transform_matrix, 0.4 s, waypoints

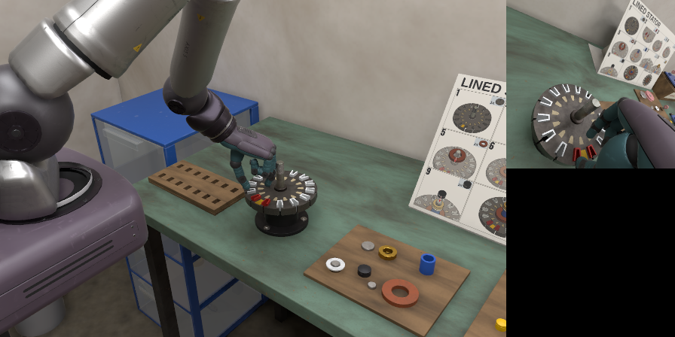R 456 2 118, 1 -2 -100, 78 -63 1, 15, tips 15 26 124, 15 69 125, 7 44 68, -10 41 60, -21 39 54. Base. Camera -128 -538 592, 64 60 -48, 66 -75 -6
matrix: 0.627 0.779 0.006 0.456 0.779 -0.627 -0.016 0.002 -0.009 0.015 -1.000 0.118; gripper: 0.015; thumb: 0.015 0.026 0.124; index: 0.015 0.069 0.125; middle: 0.007 0.044 0.068; ring: -0.010 0.041 0.060; little: -0.021 0.039 0.054
base: 0.000 0.000 0.000

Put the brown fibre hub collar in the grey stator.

matrix: 0.476 0.879 0.005 0.435 0.879 -0.476 -0.008 -0.175 -0.005 0.008 -1.000 0.117; thumb: 0.015 0.025 0.124; index: 0.015 0.068 0.125; middle: 0.006 0.043 0.074; ring: -0.010 0.040 0.066; little: -0.021 0.039 0.059
